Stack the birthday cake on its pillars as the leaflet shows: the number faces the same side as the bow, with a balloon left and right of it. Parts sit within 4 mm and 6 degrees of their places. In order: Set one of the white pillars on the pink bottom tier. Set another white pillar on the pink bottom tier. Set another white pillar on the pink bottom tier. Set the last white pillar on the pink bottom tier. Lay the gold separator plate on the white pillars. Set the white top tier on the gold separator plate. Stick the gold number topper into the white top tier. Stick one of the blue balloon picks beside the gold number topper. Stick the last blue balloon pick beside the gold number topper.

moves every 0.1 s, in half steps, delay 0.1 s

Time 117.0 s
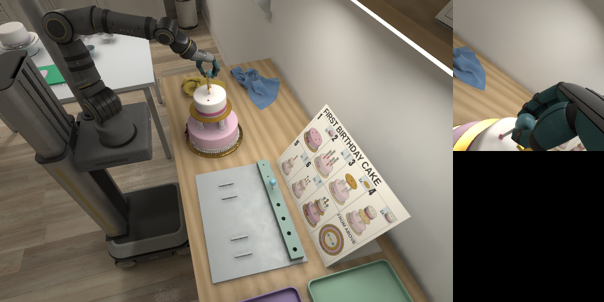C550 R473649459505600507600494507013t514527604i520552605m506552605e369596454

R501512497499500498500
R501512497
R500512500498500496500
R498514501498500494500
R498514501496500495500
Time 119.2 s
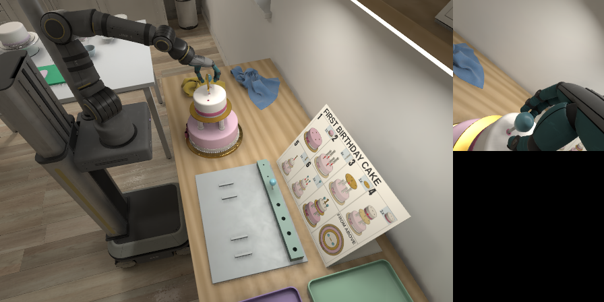C550 R472654460510599504599490507033t513517604i520563606m506563605e367597455

hold
R502490499
R500472500
R500452496
R500436489
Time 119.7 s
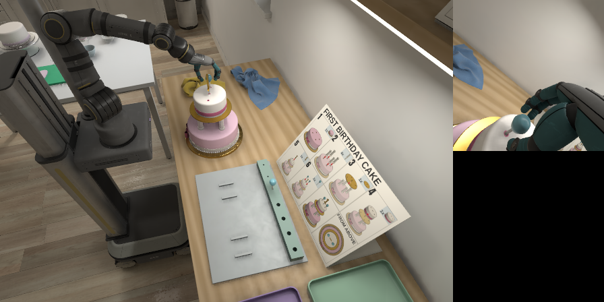C550 R472652460510599504599490507038t513514604i520564606m506565605e366597456

R501430471e497502503
R502432449e503498497
R507444419e512494486
R515462392500502500500e524486475
R524486377501504502500e537482465
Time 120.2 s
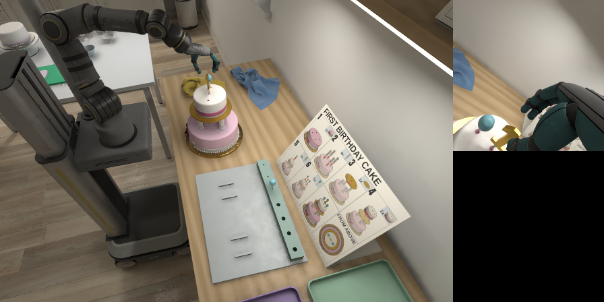C550 R472639450510599504599490507038t513514604i520565606m506565605e366597455

R533510373499506503500
R544534379500508504500
R554554390500510504500
R563568402500512504500
R571576416498514505500
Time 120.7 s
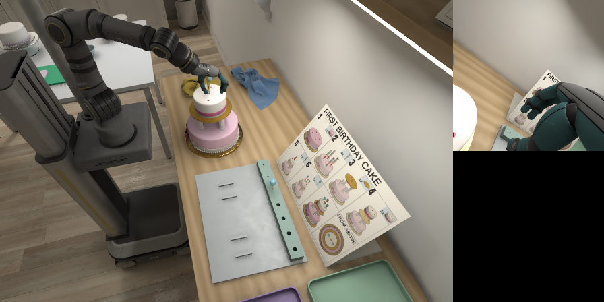C550 R480643425508600504600492502038t513514604i520565606m506565605e376593445

R576582424497514503500
R580584432497514503500
R583586434499514503500
R586586436499514503500
R586586436499514503500
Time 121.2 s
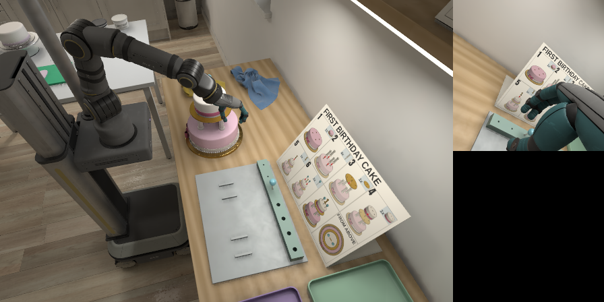C550 R496660409504600503600496492038t513514604i520565606m506565605e394594428

R584584432499512503500
R583582430499512503500
R584580426499510503500
R580578423499508503500
R575576420498506501500
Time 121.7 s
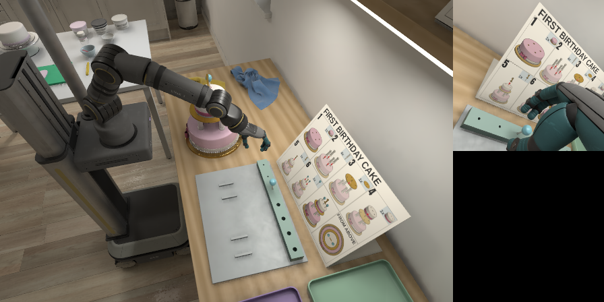C550 R513678394501600502599500484038t513514604i520565606m506565605e414606414

R567570422
R559562429
R545552442
R530540459
R518526477
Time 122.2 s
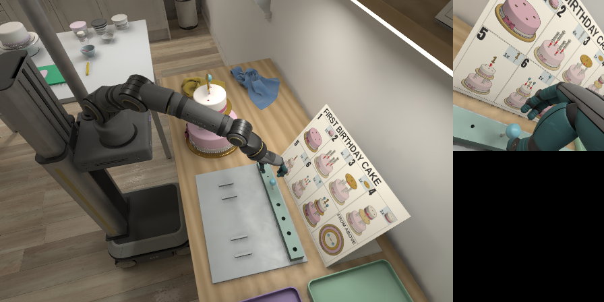C550 R525692378500600502598501482038t513514604i520565606m506565605e428624405

R511512489
R505504496
hold
hold
hold
hold
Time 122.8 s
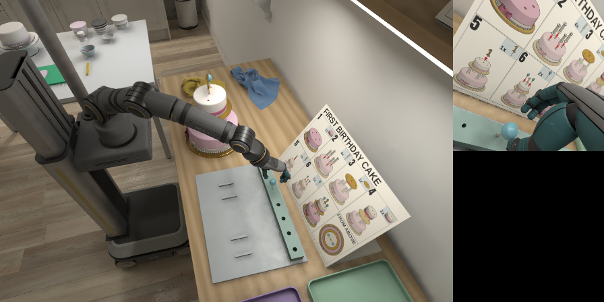C550 R526694376501600502598500482038t513514604i520565606m506565605e430629404

hold
R499498503
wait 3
R500514500
R499530503
R498538501
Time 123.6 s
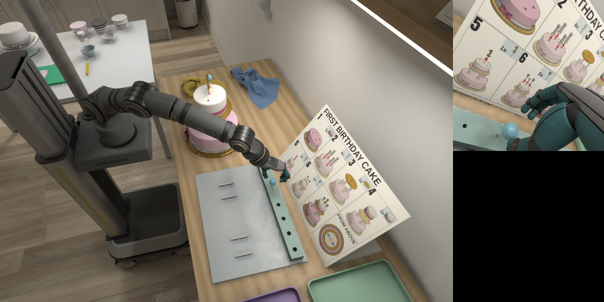C550 R526694376501600502598500482038t513514604i520565606m506565605e430629404

R500536500
hold
R500512500
hold
hold
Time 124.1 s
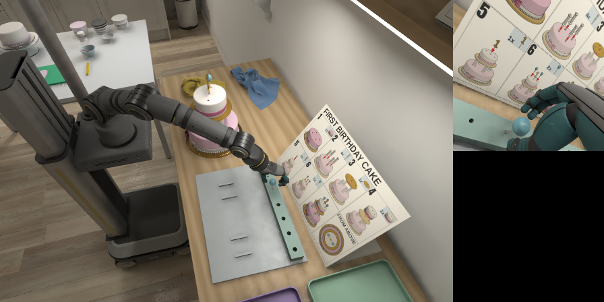C550 R526701376501600502598500482038t513514604i520565606m506565605e431631403

hold
R500500500t500504500i500496500m500498500
R500502500t500506500i500494500m500495500
Ri500494500
Rt500505500i500493500m500495500
Rt500504500i500493500m500495500
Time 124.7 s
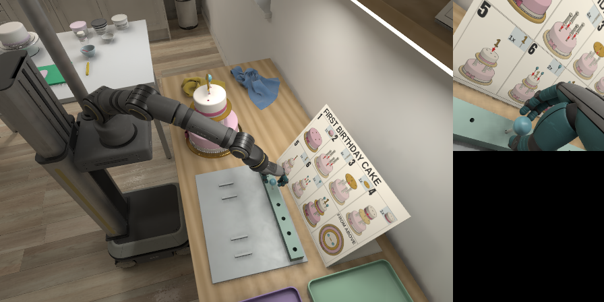C550 R526701376501600502598500482029t513519604i520559606m506561605e431631403

Rt500504500i500493499m500495500
Rt500504500i500493499m500495500
R500496500t500499500i499498500m500495500
R500482500m500495500
R499464503m500495500
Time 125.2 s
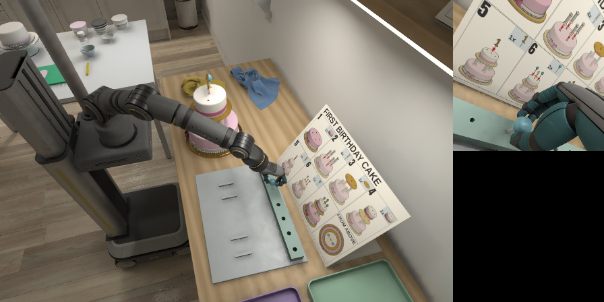C550 R526701376501600502598500482019t512522605i521552606m506554605e431631403

R499452503t501507499i500496499m500500499
R495448504t501513497i500495498m500499498
R488452512i499495498
R473454524m500497499
R452448546t501509498i499494498m499496499
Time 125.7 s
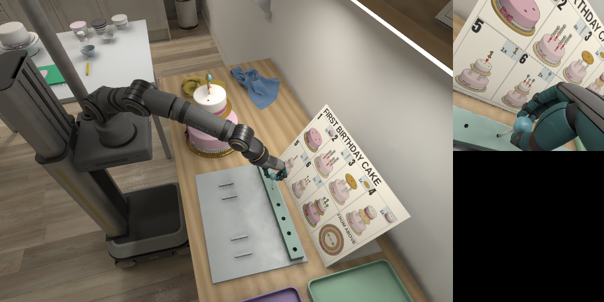C550 R526693377501600502598499482017t513523604i521552605m506553605e429627404

R432440566i499493498
R419432580501500502500t501510498m500495499
R412428585t501511497i499493498m500495498
R413424587503500503500t501513497i498492498
R415420586
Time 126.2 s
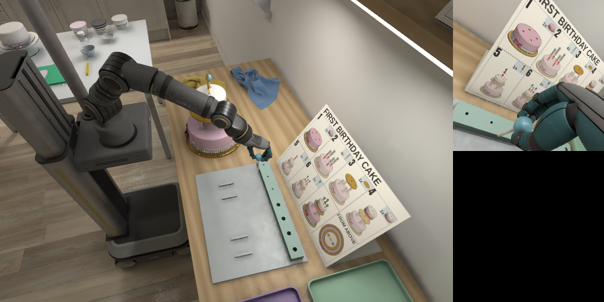C550 R512680390501600501598499482016t512523604i520551605m505552605e416608412

R419414586504500505500
R425410584
R433402583502500506500
R439398582
R442398583502500506500
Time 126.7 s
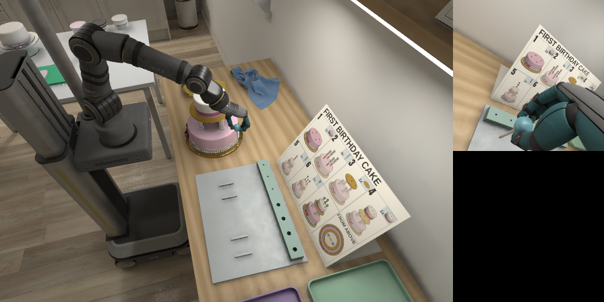C550 R496662408500600503598501482016t512524605i520551606m505552605e398595426

R440404588
R435420597
R428440602503500503500e422500561
R428464598
R434484586
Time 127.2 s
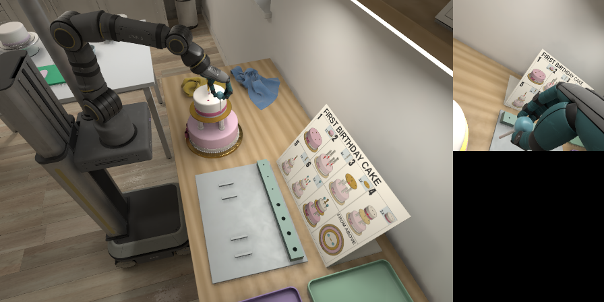C550 R482643428498600504598503481015t512524605i520551606m505552605e382592439

R449500565
R464510543
R482510523
hold
hold
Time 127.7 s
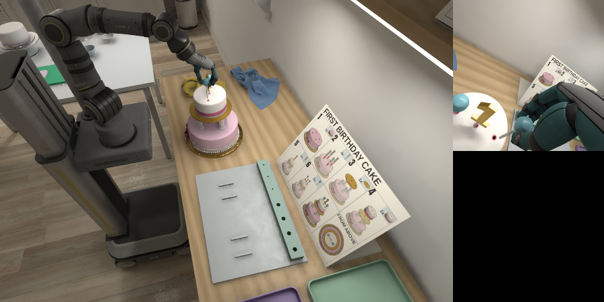C550 R472642441497600505598503481015t512524604i520551606m505552605e371594447

hold
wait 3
R503500497
hold
hold
hold
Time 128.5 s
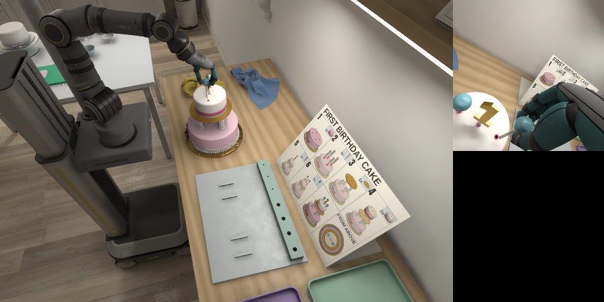C550 R472643441497600505598504482015t512524604i520551606m505552605e371594447

hold
R502502499502500499500
R502506499503500497500
R504510498505500496500
R502514499506500498500
R501514497
R501514497502500499500
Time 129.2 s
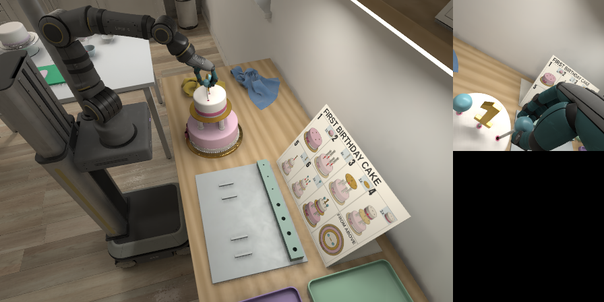C550 R472644441499600507598502482015t512524604i520551606m505552605e371594447

R501514497
R502514499
R502512499
R502512499
R501514497
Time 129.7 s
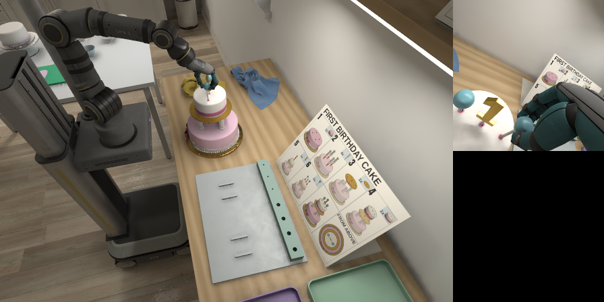C550 R472647441499600508598502482015t512524604i520551606m505552605e371594447

R501514497
R502514499
R501512502499500498500
R501512502497500497500
R501512502496500495500
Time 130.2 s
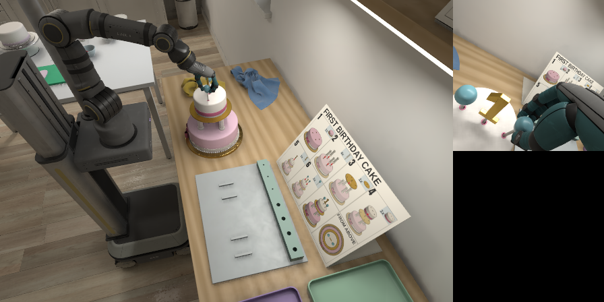C550 R472650441499600508598502482015t512524604i520551606m505552605e371594447

R498514501494500496500
R499512503494500496500
R499510503
R501506502
hold
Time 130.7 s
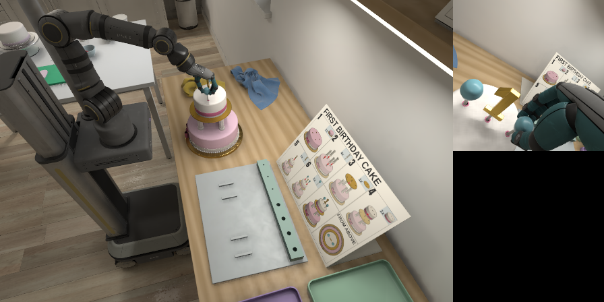C550 R472653442502600504598498482015t512524604i520551606m505552605e369595448

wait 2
Rt501506499i500496499m500498500
Rt500501500i500499500m500499500
Rt500499500i500501500m500501500
Rt500499500i499502500m500502500
Rt500498500i499503500m500503500
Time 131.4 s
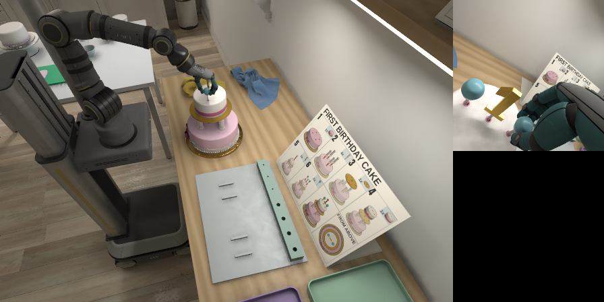C550 R472653442502600504598498482017t512522605i520552606m505553605e369595448

Rt500497500i500503500m500503500
Rt500492500i500510500m500508500
Ri500511499m500509500
hold
hold
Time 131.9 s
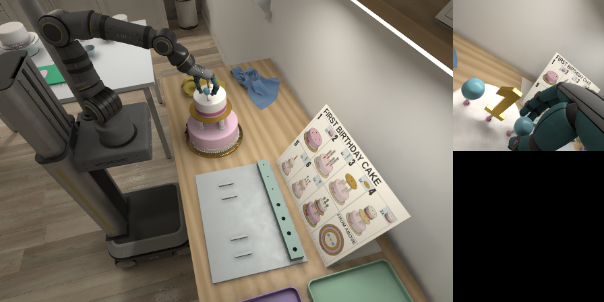C550 R472653442502600504598498482029t512517605i520559606m505559605e369595448

Rt501499500i501501500
hold
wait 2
Re499498487
R501492497
R502474499
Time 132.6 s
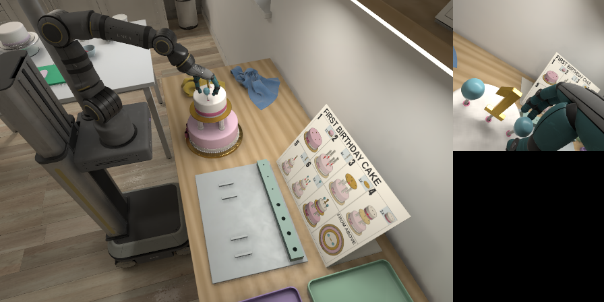C550 R472653442502600504598498482038t513514605i520565605m505564605e369595448

R499454498
R497438499
R483430496
R459430496
R436436492
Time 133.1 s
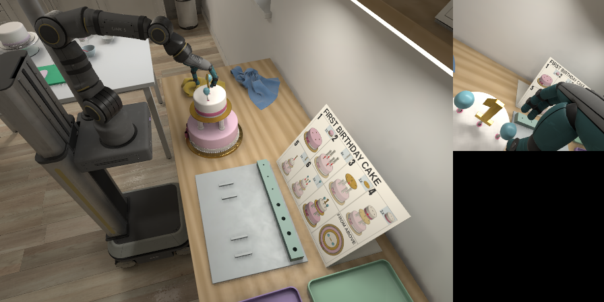C550 R471644442503600504598498482038t513514605i520565605m505564605e367595447

R425446493
R430458493e436522499
R443470494e450518489
R461482495e466512486
R481490495
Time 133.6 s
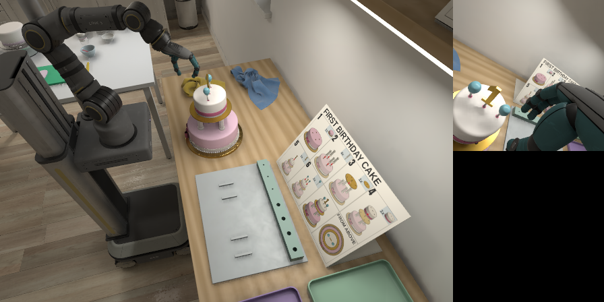C550 R456633441503600504598498482038t513514605i520565605m505564605e355599448

R495496498
hold
hold
hold
hold
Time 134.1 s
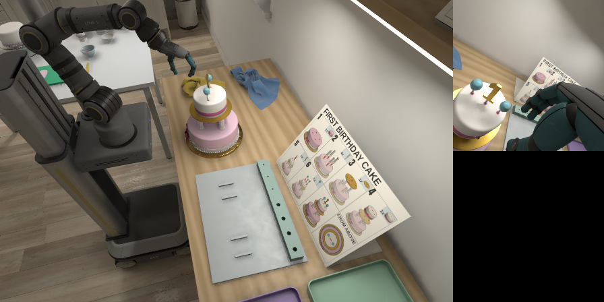C550 R454632440503600504598498482038t513514605i520565605m505564605e353600448

hold
hold
hold
hold
hold
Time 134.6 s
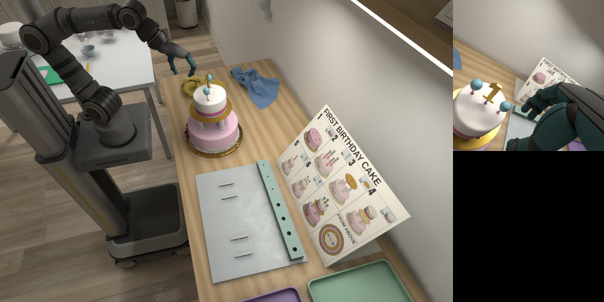C550 R454632440502600504598498482038t513514605i520565605m505564605e353600448

done
